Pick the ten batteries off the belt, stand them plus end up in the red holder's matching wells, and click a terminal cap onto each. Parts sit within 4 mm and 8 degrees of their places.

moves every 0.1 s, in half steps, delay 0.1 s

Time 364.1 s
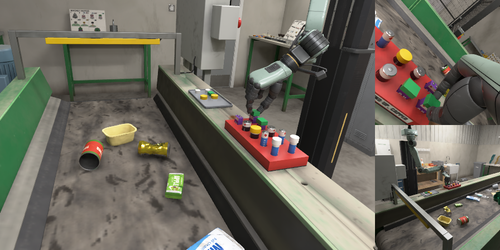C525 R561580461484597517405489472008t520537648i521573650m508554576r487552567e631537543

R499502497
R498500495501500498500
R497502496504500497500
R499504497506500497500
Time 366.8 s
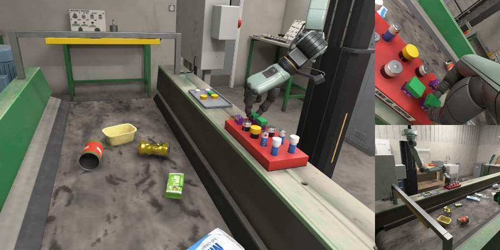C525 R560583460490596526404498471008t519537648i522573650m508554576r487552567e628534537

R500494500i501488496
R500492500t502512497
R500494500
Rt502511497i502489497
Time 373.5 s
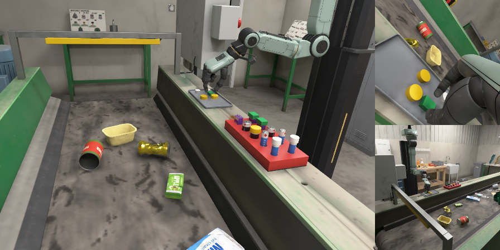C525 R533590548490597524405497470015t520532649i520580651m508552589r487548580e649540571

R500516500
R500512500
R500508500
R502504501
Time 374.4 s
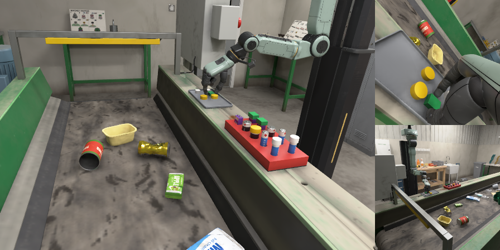C525 R533593548490597524405497470013t520533649i521579651m508552589r487548580e649540571

Rt500504500i501493500
Rt500506500i500493500
Rt501505499i500495499
Rt501511497i501490496m500500498r500500498
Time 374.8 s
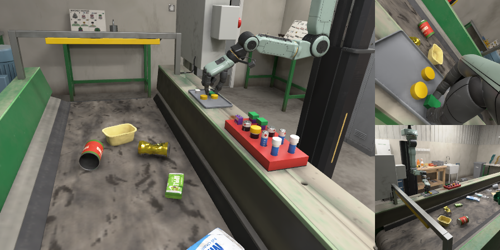C525 R533593548490597524404497470009t519535650i521574651m508552589r487548580e649540571

Rt502516495i502485494m500499496r500500496
Rt502518495
Ri503485495m500500496r500500496
Rm500500496r500500497
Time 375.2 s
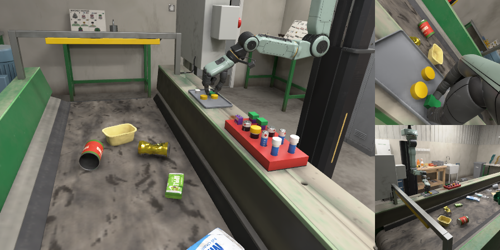C525 R533593548490597524405497470007t518536649i521573650m508552585r487548575e649540571

Rt503517495m500500496r500500497
Ri502485495m500500496r500501497
hold
R499502502m500500496r500501497
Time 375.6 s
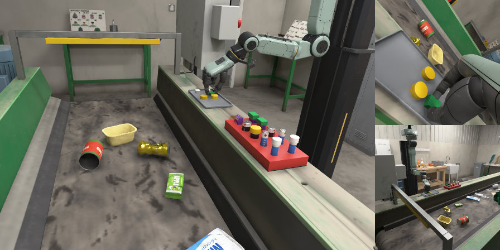C525 R533593548490597524405497470007t518536649i522573650m508552580r487549571e649540571

R499498502
R498490499m500501497r500501497
R498482499t503512497i501489497
R498474495t502508498i500493498m500502499r499502499
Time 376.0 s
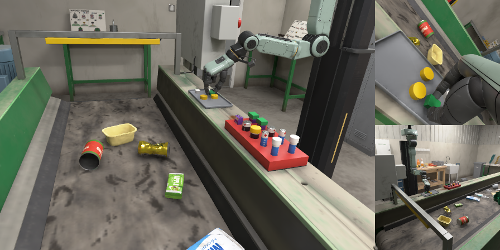C525 R533590548490597524405497470008t519536649i521573650m508553576r487550568e649540571

R500468488t502508498
R500466475
R502466460497498501500m500500501
R501466445
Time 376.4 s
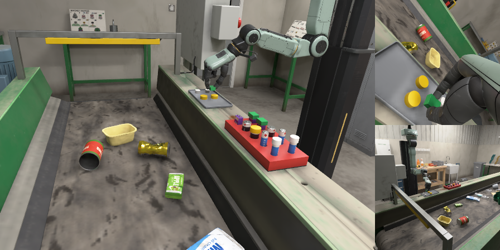C525 R533583542489597523405496470009t520536649i521574650m509554576r486552568e647540571

R501468432497500501500
R502470423497500501500t501509498i501491498
R505476418497500501500t501510498i502490497
R508480415496502500500t501512497i502488496m500500499
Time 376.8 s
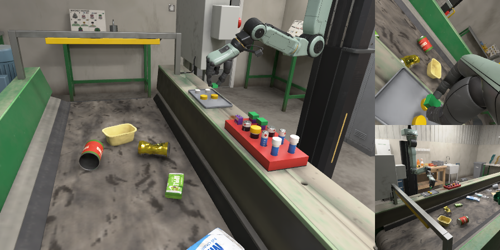C525 R534577525488597522405495470008t520536649i521574650m509554577r486552568e641541568

R511482415496502500500t501513497i502486496
R511482415496502500500t502515496i502486496
R511486415496502500500t502517495i503484495
R510488416497502501500
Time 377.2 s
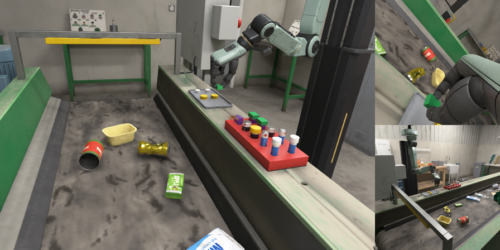C525 R536573506488597519404493472008t520537649i521573650m509554576r486552568e634540562

R512488417496504503500i502484495
R512486417496504503500
R513488416496504503500
R516490415496504503500
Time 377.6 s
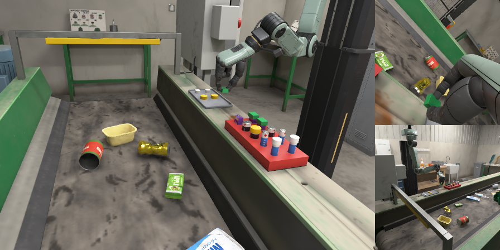C525 R539570487486597518403491476008t520537649i521573650m509554576r486552568e628538553

R519494417496504503500
R522496420495504502500
R523500421495504502500
R522508428496504503500
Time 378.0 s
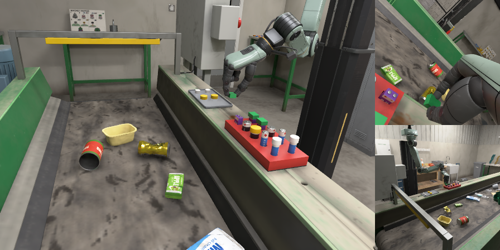C525 R544570467485598515403488480007t520537649i521573650m509554576r486552568e625535542

R521514438
R517518452497500501500
R511524472
R506526485
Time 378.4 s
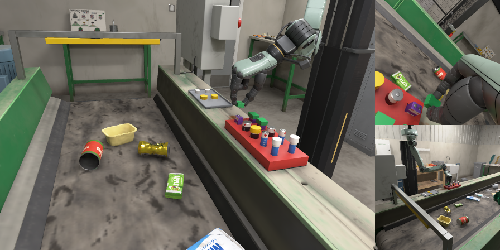C525 R547574458484598515403487481007t520537649i521573650m509554576r486552568e625533535

R503526495t501513496i502486495r500500499
R503520499t500508498i501490497
R502512501t500507499i501492498
R500506500t501508498m500500501r500500501
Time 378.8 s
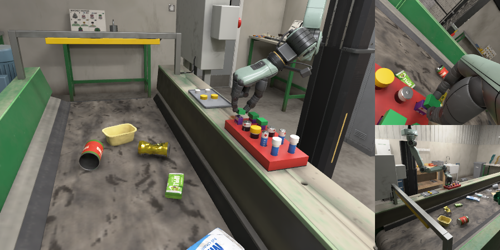C525 R548578457484598514403487481009t519536649i521573650m509554576r486552567e625533535

hold
hold
R499500502
hold
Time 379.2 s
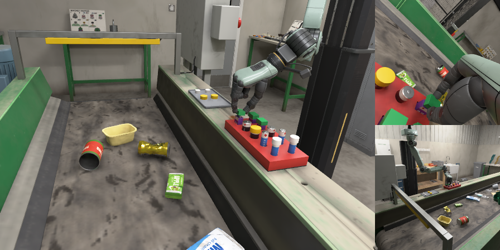C525 R548579457484598514403487481008t519536649i521574651m509554576r486552568e625533535

hold
R503502499504494500500
R504506497508488502500
R504506497
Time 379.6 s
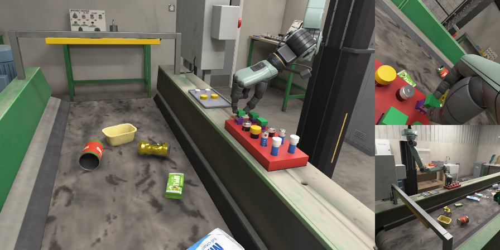C525 R548580457482597517404487475008t519536649i521574651m509554576r486552568e625534536

R500504500
R500504500
R500504500
R499502497
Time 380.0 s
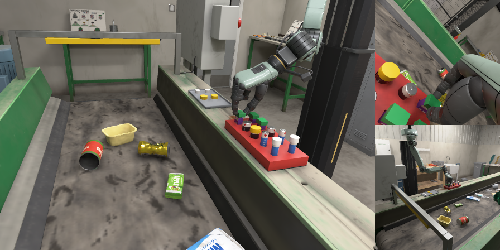C525 R548580457482597517404487475008t519536649i521574651m509554576r486552568e625534536

hold
R497502498501500498500
R497504498504500497500
R499502497506500497500
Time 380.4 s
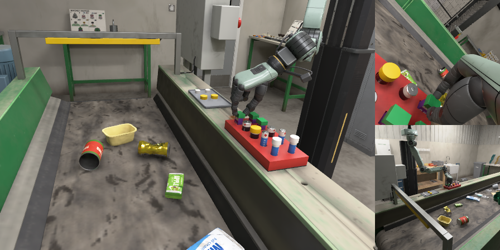C525 R548581456483597518404488475008t519536649i521574651m509554576r486552568e624533534

R499502497507500495500
R499502497508500493500
R498504499508500493500
R498502499
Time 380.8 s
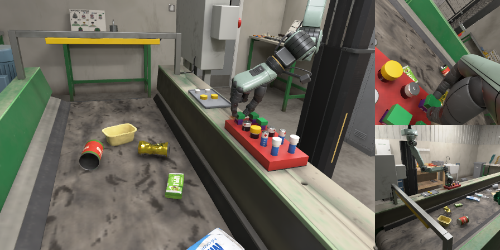C525 R548582456488596524403494474008t519536649i521574651m509554576r486552568e622531531

hold
hold
R500502500501500498500
R500504500503500499500i502490497
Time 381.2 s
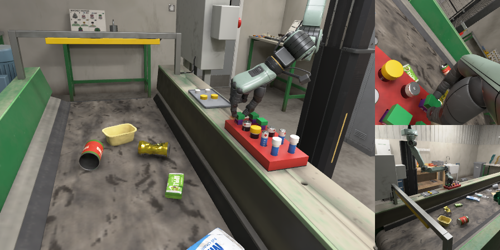C525 R548582456489596525403495474008t519536649i521574651m509554576r486552568e622531530

R500506500503500499500t501509498
R500506500m500500499
R500506500r500500499
R500506500t501511498i501489497
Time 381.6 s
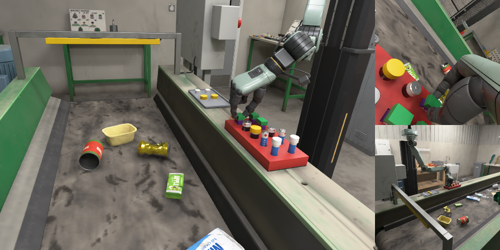C525 R548583456489596526403496474008t519536649i521573650m509554576r486552568e622530529

R500506500t502513497i502487496
R500508500t502515496i502486495
Rt503516496i503484495
Rt503518495i503482494
Rt503519495
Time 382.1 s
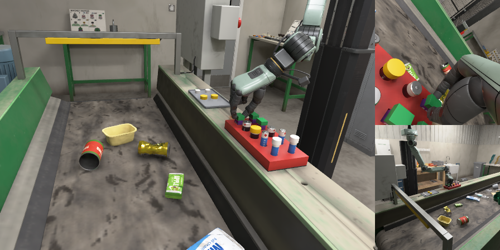C525 R548583456489596526403496474007t518537649i521573650m509554576r486552567e622530529

hold
Rt503517495
R501502503t503516496i502484495
R499498502t503515496i502485495
R500496500t503514496i502485495
R500492500t502511497i502488496
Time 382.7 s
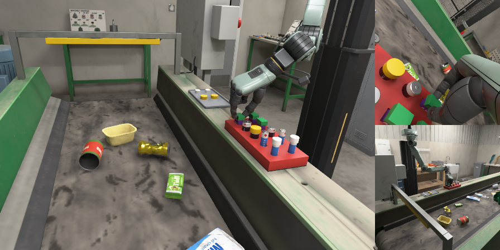C525 R548583456489596526403496474008t519537649i521573650m509554576r486552567e622531530

R500492500t501507498i501492498
R500494500t501506499i501494499m500500501r500499501
Rm500500502r501499502
R500498500m500500503
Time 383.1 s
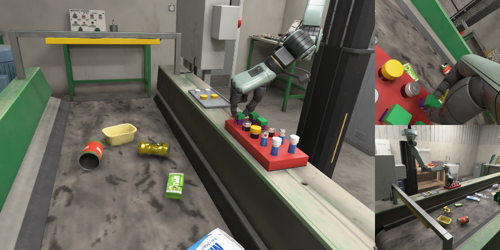C525 R548581456489596526403496474009t519536649i521574651m509554576r486551568e622531530

Ri501493498r500500502
hold
hold
R499502502
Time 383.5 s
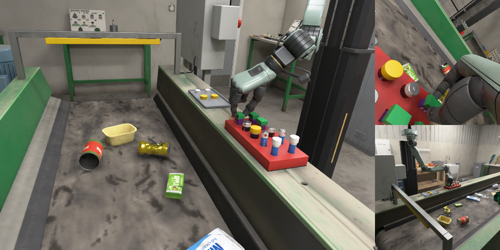C525 R548581456489596526403496474009t519536649i521573650m509554578r486551570e622531530

R499506502
R500508500m499499501r500499501
R501506498t501505499i501495499
Rt500502500i500498500m500501500r500501500
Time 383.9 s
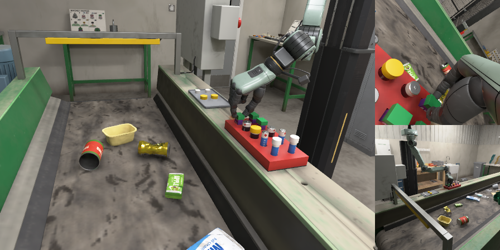C525 R547583456489596526403496474008t519536649i521573651m508553579r486550571e622530530

Rt500499500i500501500m501501499r500501499
hold
Rt500499500
Rt500499500i500501500
Rt500497500i499503500
